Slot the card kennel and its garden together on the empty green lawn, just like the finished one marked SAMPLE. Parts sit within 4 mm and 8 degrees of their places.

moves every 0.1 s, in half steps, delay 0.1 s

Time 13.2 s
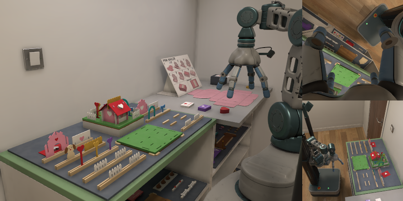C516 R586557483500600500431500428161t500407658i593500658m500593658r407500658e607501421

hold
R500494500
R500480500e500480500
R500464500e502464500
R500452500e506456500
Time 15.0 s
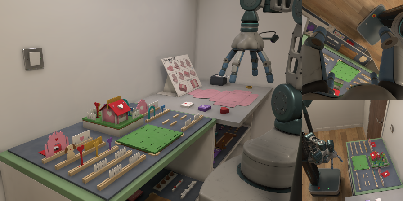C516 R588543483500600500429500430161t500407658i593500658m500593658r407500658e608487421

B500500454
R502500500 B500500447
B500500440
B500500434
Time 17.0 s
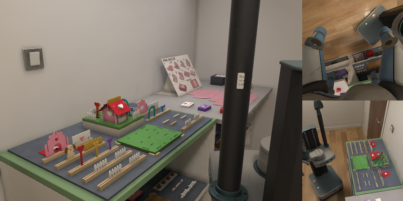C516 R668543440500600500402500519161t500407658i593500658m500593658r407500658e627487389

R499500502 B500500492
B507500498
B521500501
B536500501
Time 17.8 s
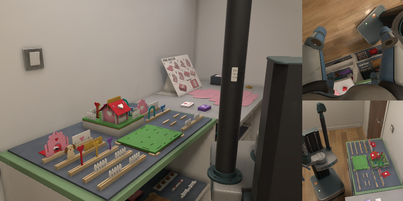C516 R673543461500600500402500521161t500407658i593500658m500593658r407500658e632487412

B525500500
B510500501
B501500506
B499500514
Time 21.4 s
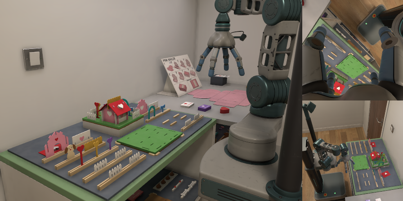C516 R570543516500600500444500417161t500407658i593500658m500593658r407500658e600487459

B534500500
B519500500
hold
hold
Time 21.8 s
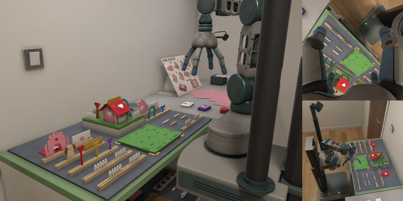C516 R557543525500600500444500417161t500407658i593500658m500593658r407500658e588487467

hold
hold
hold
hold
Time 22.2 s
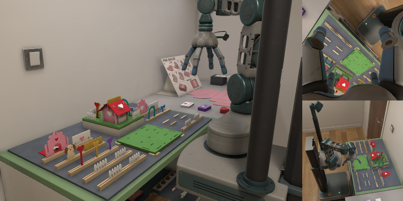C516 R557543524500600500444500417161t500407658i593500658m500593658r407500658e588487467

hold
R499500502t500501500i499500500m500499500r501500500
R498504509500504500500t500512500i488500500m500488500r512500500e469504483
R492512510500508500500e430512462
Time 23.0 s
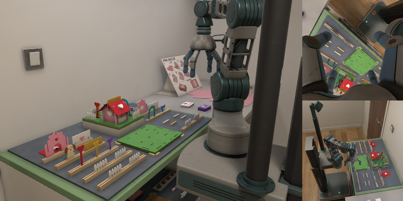C516 R556547527499600500437499423136t500423657i578500657m500578657r422500657e571490459

R494506491501520498500t500513500i488500500m500488500r512500500
R497506497502524500500t500512500i488500500m500488500r512500500
R493526506500538500500t500512500i488500500m500488500r512500500
R486540510500554500500t500512500i488500500m500488500r512500500
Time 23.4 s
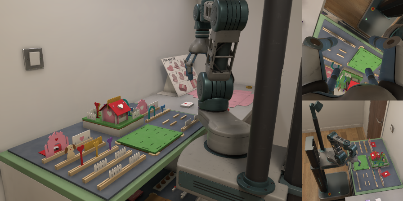C516 R555550526500600500425500434105t500440657i564500658m500564658r436500658e560491455

R485544508500562498500t500512500i488500500m500488500r512500500
R489542507500566498500t500512500i488500500m500488500r512500500
R490538509502566500500t500512500i488500500m500488500r512500500
R489536507502564500500t500512500i488500500m500488500r512500500
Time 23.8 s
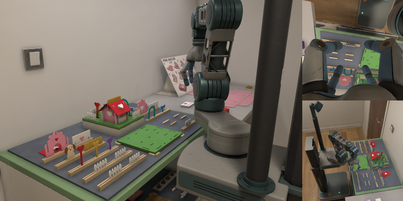C516 R552560528500600499402500479072t500457657i548500658m500548658r452500658e554490457

R491536504500564500500t500512500i488500500m500487500r512500500
R491536506500564500500t500512500i487500500m500487500r513500500
R491536506500566500500t500505500i487500500m500487500r513500500
R491536506500566500500t500505500i489500500m500492500r511500500
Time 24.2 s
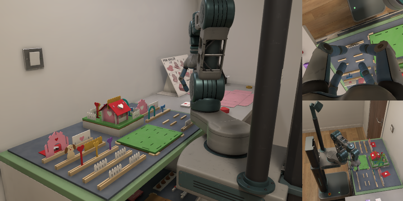C516 R550567530500600500402500520045t500471658i535500658m500535658r465500658e551489459

R491538506502564500500i494500500m500494500r506500500
R489538507502564500500t500503499i496500498m500496498r504500498
R489540505500566500500t500509496i488500494m500486494r512500494
R491540506500566500500t500502499i496500498m500496498r504500498
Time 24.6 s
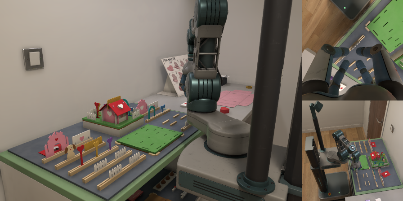C516 R548576531500600500427500568029t500476657i524500657m500524657r476500657e546488464

R492544508500564500500t500505498i491500497m500492497r509500497
R489550507502564500500t500507497i488500495m500489495r512500495
R489552507502556500500
R491550506502544500500t500493504i510500505m500509505r490500505
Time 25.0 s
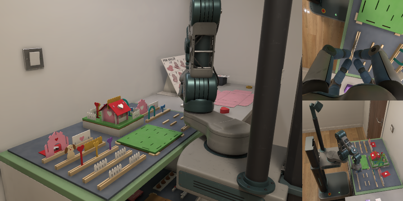C516 R545587533500600500466500594009t500485653i512500652m500513652r488500652e543487471

R495540503500526500500i513500506m500512506r487500506
R496530501
R498516500
Rt500499500
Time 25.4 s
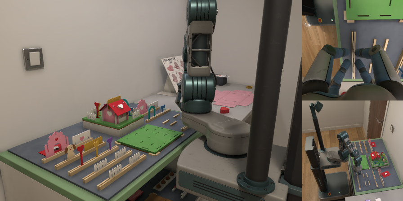C516 R544595533500600499482501598027t500476658i522500657m500523657r478500657e542487476

hold
hold
R501526504
R501550510
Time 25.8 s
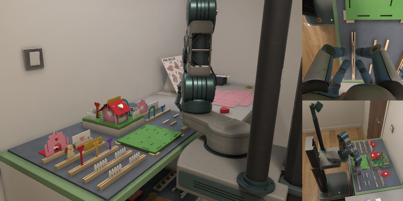C516 R544597534500600500482500598029t500476658i523500657m500524657r477500657e542487478

R500556508
R500546502
R500532498
R500522500
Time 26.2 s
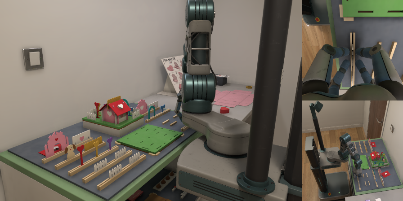C516 R544606535500600499482501598029t500476658i523500657m500524658r477500657e543488486

R500512500
hold
hold
hold
Rt500506500i496500500m500495500r504500500
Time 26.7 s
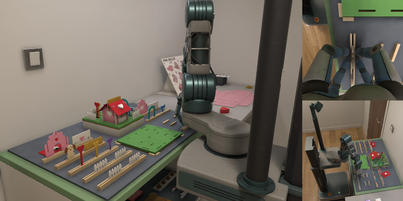C516 R544608535500600500482500598029t500476658i523500657m500524658r477500657e543488488

hold
Rt500506500i495500500m500495500r505500500
Rt500506500i495500500m500495500r505500500
Rt500506500i495500500m500495500r505500500
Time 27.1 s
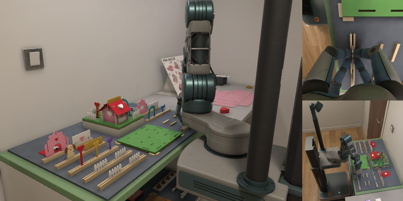C516 R544608535500600500482500598016t500483658i518500657m500518658r482500657e543488488

Rt500506500i495500500m500495500r505500500
Rt500506500i495500500m500495500r505500500
Rt500501499i499500500m500499500r505500500
Rr505500500
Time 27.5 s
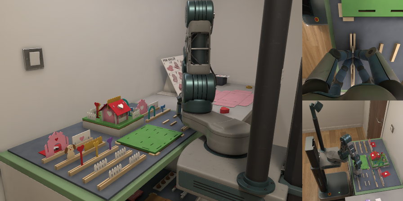C516 R544608535500600500482500598008t500488659i515500658m500515659r487500658e543488488

R500498502t500508496i491500496m500490495r507500496
R500492500t500514494i483500491m500482491r513500492
R500480500t500517492i477500487m500477487r520500487
R498470499500498500500t500516491i479500487
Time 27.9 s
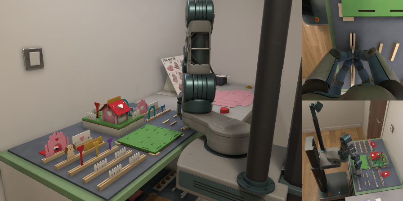C516 R544606535500600500482500598003t500490658i513500657m500511657r489500657e543488486

R487468489500484500500m500481488
R476472479500468500500
R469482475500452500500i480500488
R468490473500440500500
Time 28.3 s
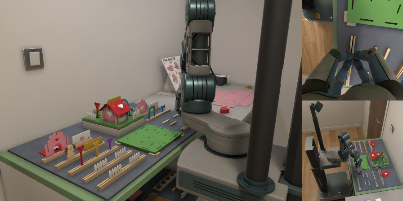C516 R540600531500600500461500592003t500490658i512500657m500512657r489500657e542487478

R471496476500434500500
R476496477498434500500
R476498479498436500500e491500480
R476498479500436500500e476500477
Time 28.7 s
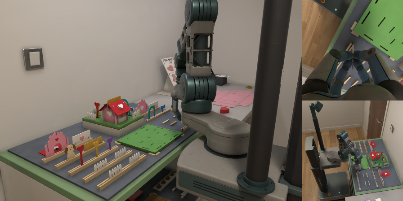C516 R535600527500600500426500568003t500490658i512500657m500512657r489500657e542487474

R474498478500434500500e469500477
R476498477500434500500e472500478
R476500477500434500500e474500478
R471500476500436500500e474500478
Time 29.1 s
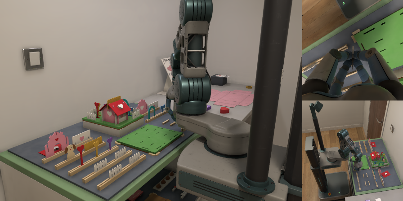C516 R529599522500600500402500520003t500490658i512500657m500512657r489500657e535487468

R469504475500440500500e472500478
R469506475500446498500e472500480
R478512479500466498500e477500491
R489516488e485500504
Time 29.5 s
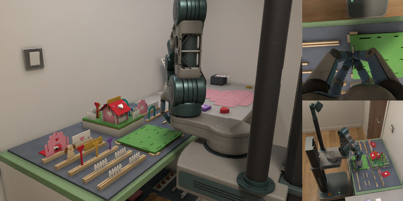C516 R524600517500600500401500484003t500490658i512500657m500512657r489500657e531487464

R495512497500498500500e491500506
hold
R500500498
hold
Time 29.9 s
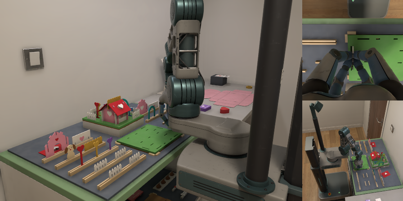C516 R523602516500600500402500481003t500490658i512500657m500512657r489500657e529487465

hold
R503502503
R507506504499498502500
R510508506
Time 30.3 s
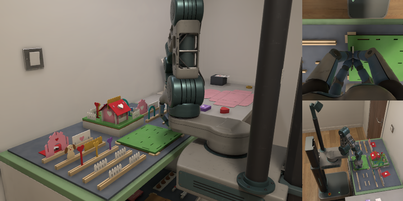C516 R523603516500600500402500481003t500490658i512500657m500512657r489500657e529487466

R505508503e495502512
R500508500e490502509
R498510499t500514492i480499488m501481489r519499488e492502508
R500512500e494502508
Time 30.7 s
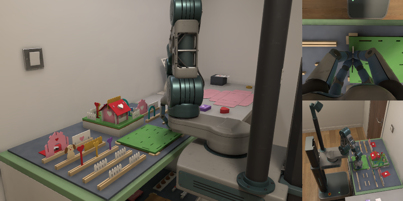C516 R524605517499600499402499481003t500490658i512500657m500512657r489500657e528487468

R500512502e494504508
R500512500e494504510
R500510500i480499488m501481489r519499488e494502508
R500510498i480499488m501481489r519499488
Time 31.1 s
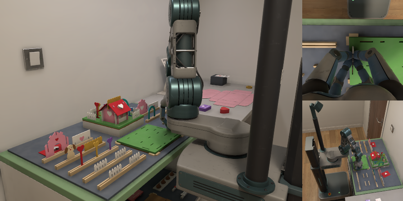C516 R524607517499600499402499481003t500490658i512500657m500512657r489500657e527488470

R500506498i480499488m501481488r519499487
Ri480499488m501481488r519499487
Ri480499488m501481488r519499488
Ri480499488m501481489r519499488
R500500500i480499488m501481489r519499488
Ri480498488m501481489r519498488
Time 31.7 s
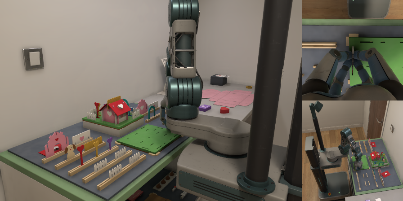C516 R524607517499600500402499481003t500490657i512500657m500512657r489500656e526488470

Ri480498488m501481489r519498488
Ri480498488m501481489r519498488
Rt500512494i484499491m501484491r516499491
R500504500t500504498i494499497m500494497r506499497
Rt500499500i501500500m500501500r499500500
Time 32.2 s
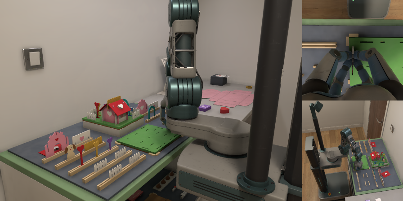C516 R524607517499600499402499481004t500489658i513500657m500512657r489500657e526488470

R500506498t500497500i503500500m500503500r497500500
Rt500495500i505500500m500505500r495500500
R500504500t500487499i512500500m500512500r488500500
Rt500486499i513500500m500512500r487500500
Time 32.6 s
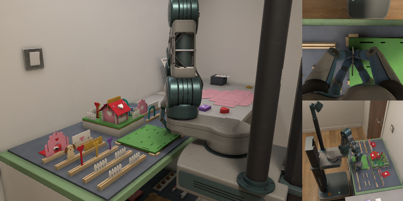C516 R524608517499600499402499481013t500485658i517500657m500516657r484500657e526488470

Rt500493500i506500500m500506500r493500500
Rt500499500i501500500m500501500r499500500
Rt500502500i498500500
hold
R500498500e493502496
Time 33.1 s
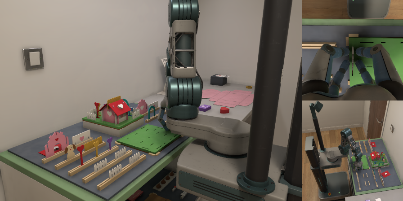C516 R524608517499600499402499481030t500476657i525500657m500524657r476500657e526488471

R500496500e490502492
R500482498e491500480
R500466500e493498467
R503444505500506500500e494496454
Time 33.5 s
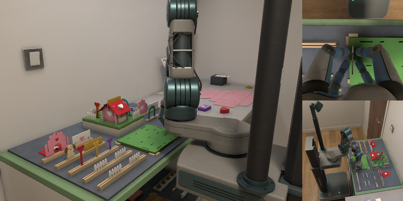C516 R524605517499600499402499481029t500476657i524500657m500524657r476500657e525488469

R509426512500514500500
R526424530500536500500
R543432549500558498500
R553454561498568499500
